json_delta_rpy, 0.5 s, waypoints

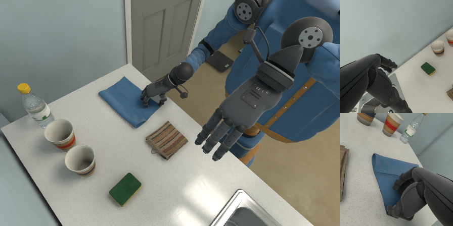R 362 -360 17, 2 -1 -100, 77 -64 2, 40, tips 17 19 123, 26 75 125, 6 75 124, -15 75 121. L 497 -28 388, 0 0 -100, -100 0 0, 96, tips 17 13 122, 29 -106 123, 6 -107 125, -18 -107 121. Camera 773 19 758, -48 -33 -82, -71 70 13

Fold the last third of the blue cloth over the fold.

{"right": {"position": {"x": -0.1, "y": -0.3, "z": -2.4}, "rotation": {"roll": 0.1, "pitch": 0.1, "yaw": 0.0}, "grip": 0.26, "thumb": {"thumb_x": -0.1, "thumb_y": 5.1, "thumb_z": 0.0}, "index": {"index_x": -0.4, "index_y": -9.4, "index_z": -0.1}, "middle": {"middle_x": 0.0, "middle_y": -9.3, "middle_z": 0.0}, "ring": {"ring_x": 0.4, "ring_y": -9.4, "ring_z": 0.0}}, "left": {"position": {"x": 0.1, "y": -0.1, "z": -0.1}}}
